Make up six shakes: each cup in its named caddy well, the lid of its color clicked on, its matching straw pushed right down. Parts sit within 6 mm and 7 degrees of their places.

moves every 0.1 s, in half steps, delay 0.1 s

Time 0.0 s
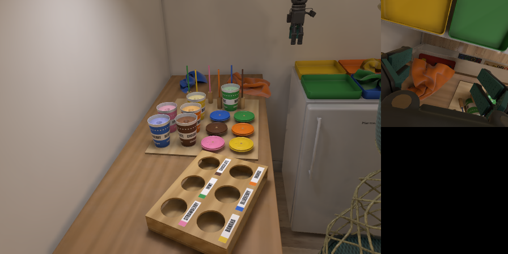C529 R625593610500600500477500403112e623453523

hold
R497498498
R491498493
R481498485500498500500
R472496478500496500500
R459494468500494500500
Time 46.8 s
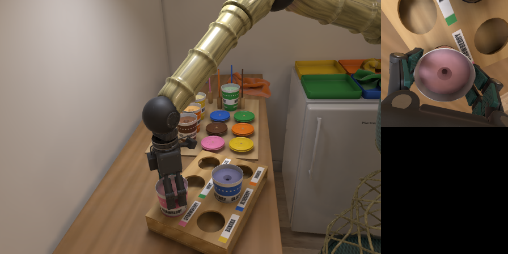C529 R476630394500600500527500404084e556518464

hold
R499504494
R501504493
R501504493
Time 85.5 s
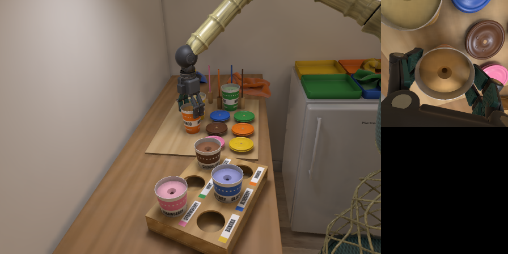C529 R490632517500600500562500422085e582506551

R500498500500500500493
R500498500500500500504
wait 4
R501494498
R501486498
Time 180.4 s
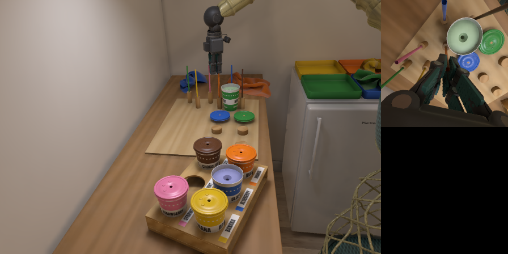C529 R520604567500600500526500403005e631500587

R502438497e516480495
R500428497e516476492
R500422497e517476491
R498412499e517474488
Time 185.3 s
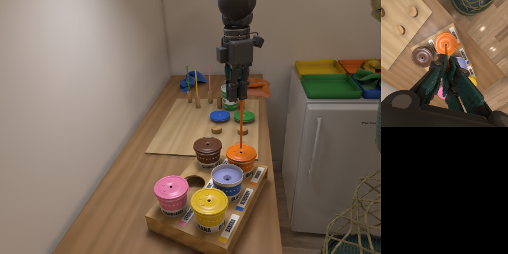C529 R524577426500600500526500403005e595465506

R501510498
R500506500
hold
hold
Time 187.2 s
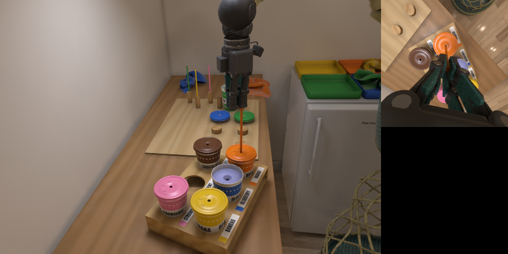C529 R524583426500600500526500403005e593467505

hold
hold
R500502500
R500506500
R502508501
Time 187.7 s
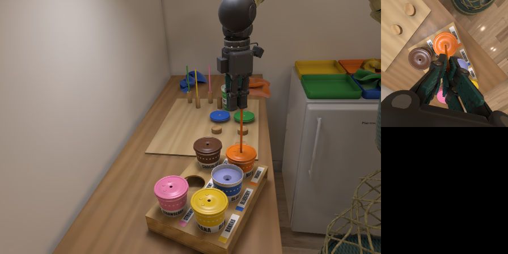C529 R524584426500600500526500403005e592467505

R502510501
R500512500
R500512500
R500510500
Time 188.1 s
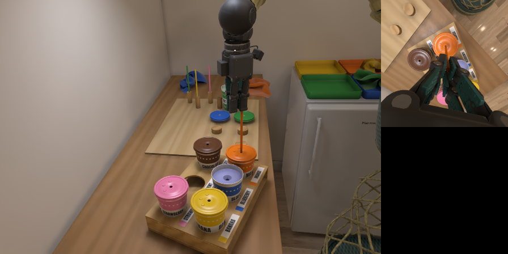C529 R524586426500600500526500403005e592468505

R500510500
R500512500
R500512500
R501510498
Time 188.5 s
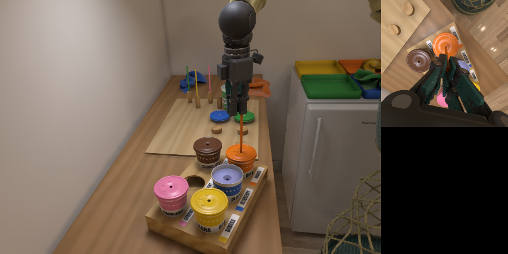C529 R524589426500600500526500403005e591469504

R501510498
R500510500
R500510500
R500512500
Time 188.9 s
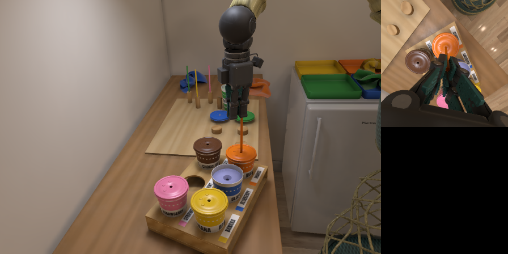C529 R524591426500600500526500403005e590469503

R501512498
R501510498
R500510500
R500512500e493508502
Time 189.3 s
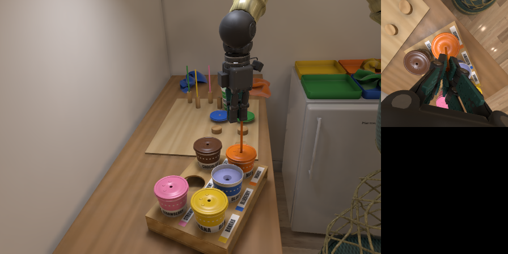C529 R524594426500600500526500403005e589470502

R500512500e493508502
R500510500e494506501
R500510500
R500512500
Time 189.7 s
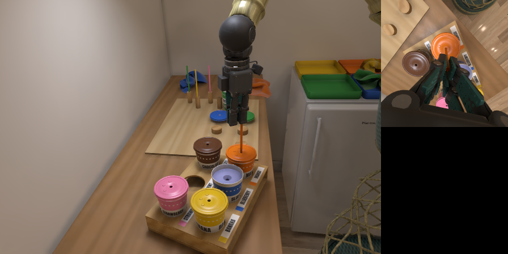C529 R524596426500600500526500403005e588471503

R500512500
R500510500
R500510500
R503510500
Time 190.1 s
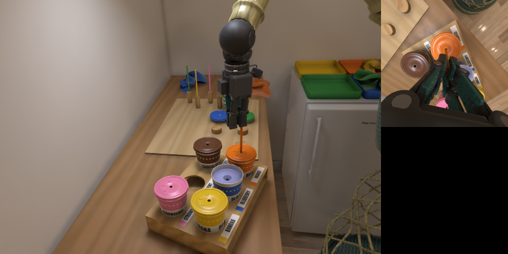C529 R524599426500600500526500403005e587472502

R503512500
R500510500
R500510500
R500512500
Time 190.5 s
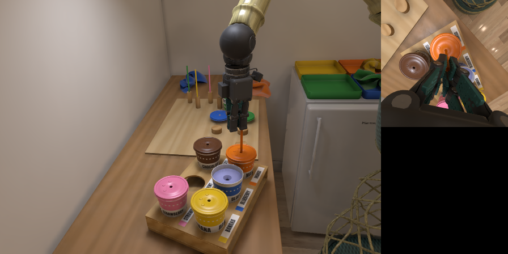C529 R524601426500600500526500403005e586473501

R501512498
R501510498
R500510500
R500510500
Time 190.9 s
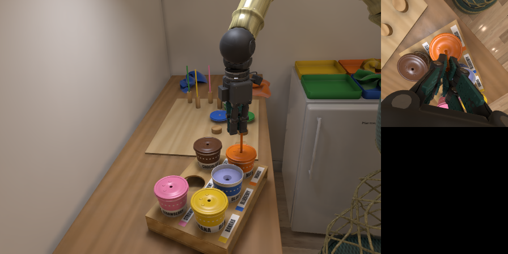C529 R524603426500600500526500403005e585474500

R500512500
R500512500
R500510500
R500510500
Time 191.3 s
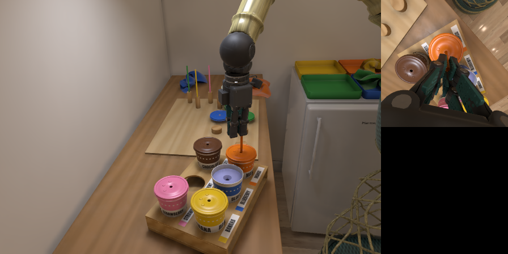C529 R524606426500600500526500403005e584475500

R500510500
R500512500
R500512500e492508501
R500510500
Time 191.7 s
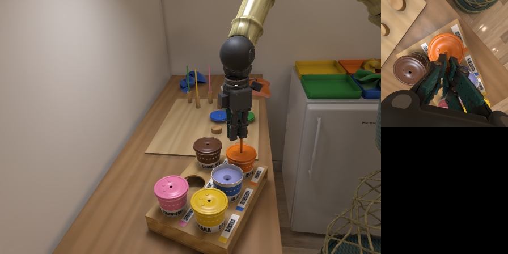C529 R524609426500600500526500403005e583476499

R500512500
R500500500
hold
hold
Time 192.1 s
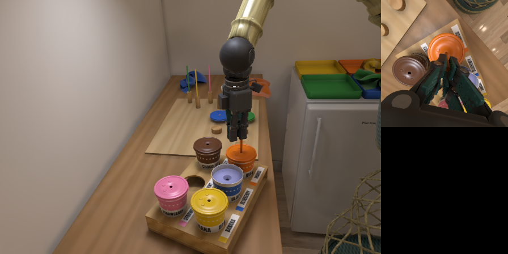C529 R524609426500600500526500403005e583476499

hold
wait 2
R501502498
R501504498
R500506500
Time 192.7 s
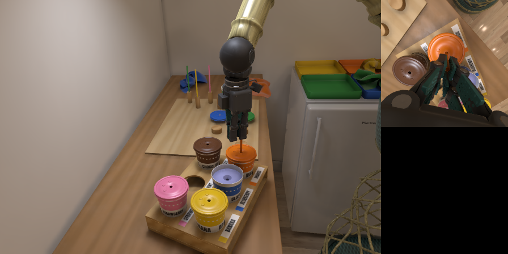C529 R524609426500600500526500403005e583476499

R500508500
R500510500
R500512500
hold
hold
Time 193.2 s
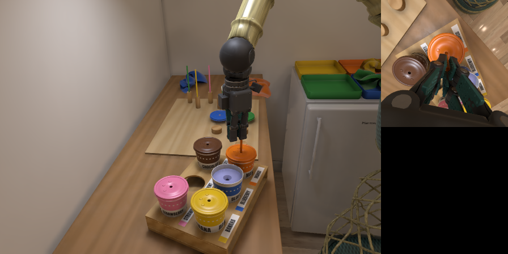C529 R524609426500600500526500403005e582476499

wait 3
R500506500
R500502500
R500498500
R501496498
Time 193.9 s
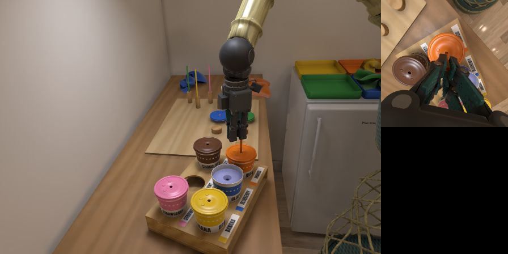C529 R524609426500600500526500403005e583476499

R501494498
hold
R500500500
hold
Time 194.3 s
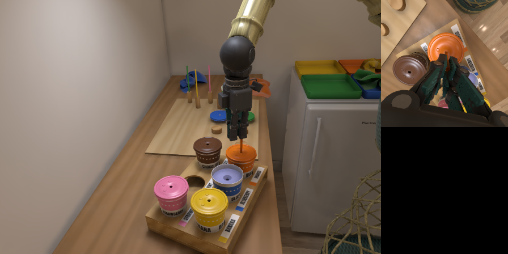C529 R524608426500600500526500403005e583475499

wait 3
R500502500
R500506500
R500508500
R501506498
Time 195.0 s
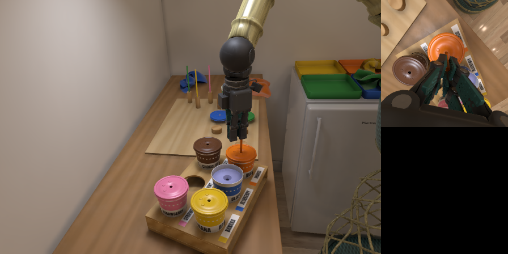C529 R524609426500600500526500403005e583476499

hold
hold
R500506500
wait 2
R500500500
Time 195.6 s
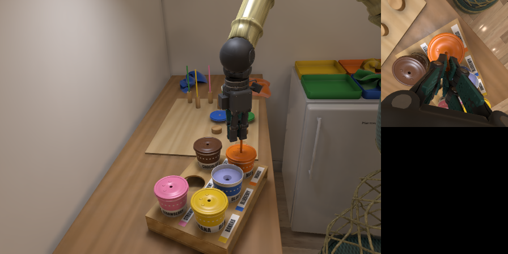C529 R524609426500600500526500403005e583476499

hold
hold
hold
R500500500500500500528
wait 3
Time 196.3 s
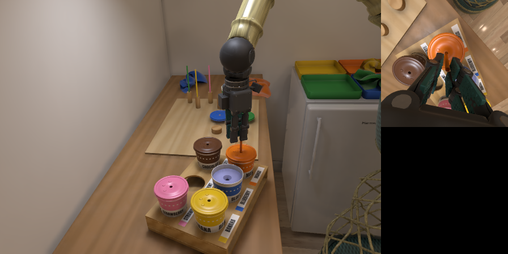C529 R524609426500600500526500403033e583475499

R501500498
hold
hold
R500496500
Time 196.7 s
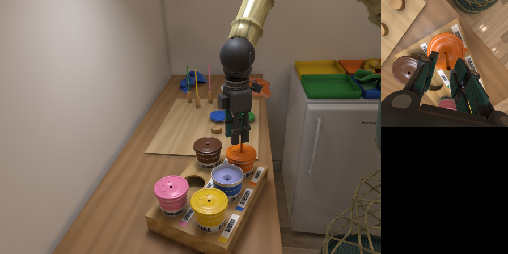C529 R524609426500600500526500403034e583475499

R500490500
R500476500
R502462501
R502448507
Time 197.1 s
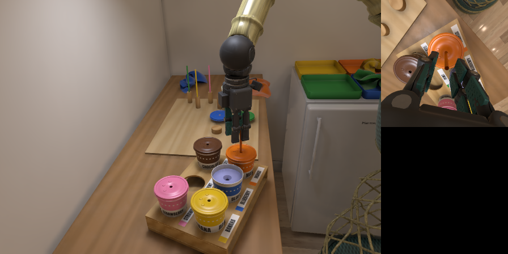C529 R524605426500600500526500403034e585473500

R502442517e527480531
R508446542e533480549
R513454565e541480562
R515470585e539484571
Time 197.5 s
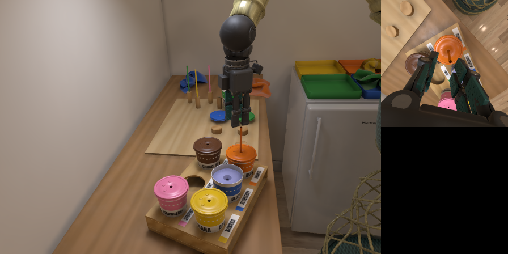C529 R525594432500600500526500403034e593468510

R514486592e536490574
R515496595e536496571
R518500595e539500571
R519498596e542500570
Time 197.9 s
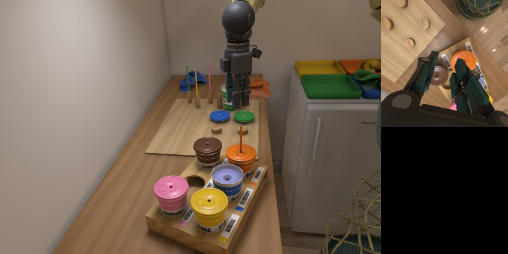C529 R528591450500600499526500403034e599467522

R518498595e541502567
R516500596e541506567
R516500596e544508567
R516500596e545508566
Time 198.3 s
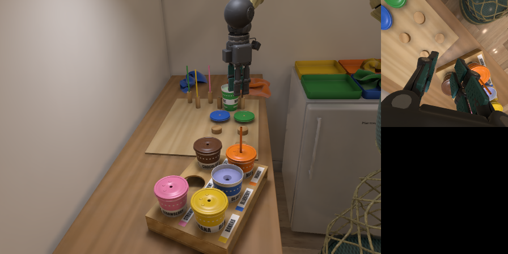C529 R532590474500600499526499403034e611468542

R515500595e545510563
R515500595e547512560
R516500593e549514558
R516500593e551518558
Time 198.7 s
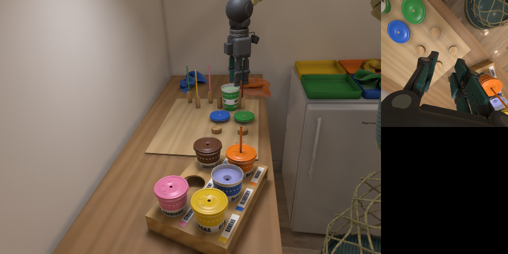C529 R536590495500600499526499403034e622471556

R516500596e551518555
R516500596e551520555
R516500596e551522552
R515500595e552524548
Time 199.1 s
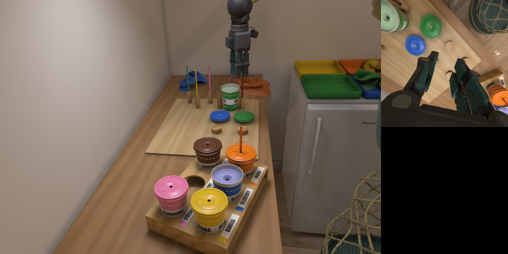C529 R540591516500600499526499403034e634476569

R515498595e553524546
R515498595e551526545
R515500598e548526542
R515500595e546528538
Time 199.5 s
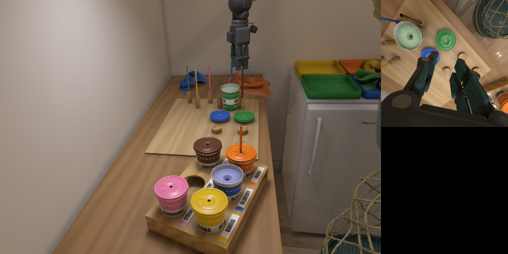C529 R543591537500600499526499403034e646483580

R514500589e544526534
R513506578e536526528
R511514564e524522521
R506524545e511518516
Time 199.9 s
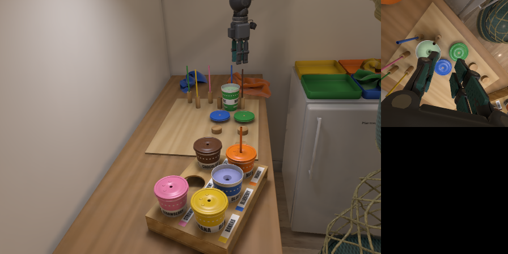C529 R547592556500600499526499403034e654489587

R503526525e500514510
R501524511
R500516503
hold
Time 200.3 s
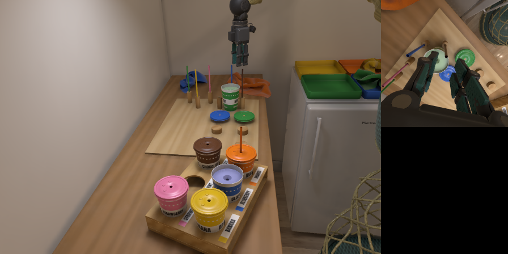C529 R547597561500600499526499403034e655491589

hold
hold
hold
R500502497
R500506497500500500503
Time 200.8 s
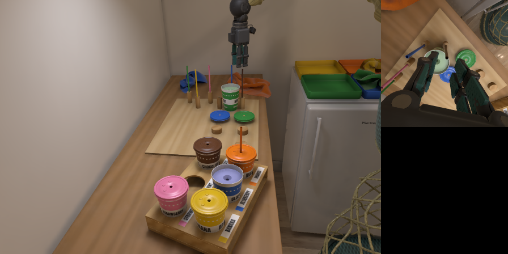C529 R548598562500600500526500403034e654491588

R500514497
R498520499500500500492
R498526499
R500530497500500500494
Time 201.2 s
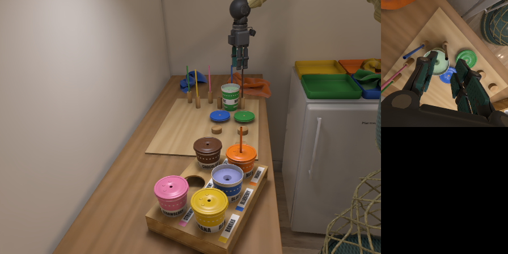C529 R547602561500600500526500403029e652492589

R501532496e488512506
R500532497e488514506
R500528500e489510504
R500522500e490508503
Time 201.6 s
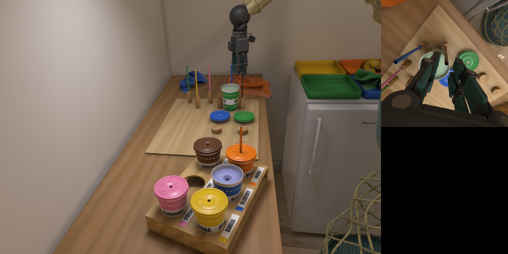C529 R547608561500600500526500403026e650494589

R500514497
R500508497500500500503
hold
R500500500500500500496
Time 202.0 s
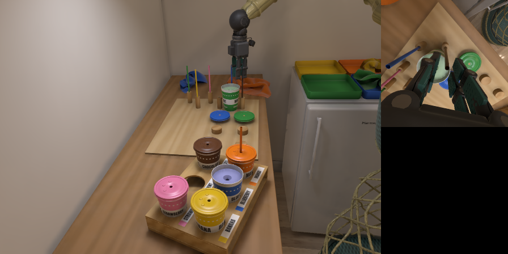C529 R547612561500600500526500403029e648495589

hold
hold
hold
hold
R501500498502500501476
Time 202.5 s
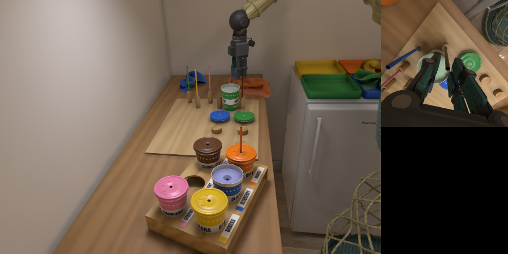C529 R547612561500600500526500403024e648495590

hold
R501498498500500500500
R498498499
hold
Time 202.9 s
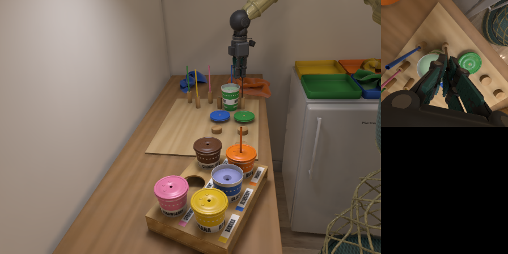C529 R547612561500600500526500403005e648495589

hold
hold
hold
R501496498
R500490500
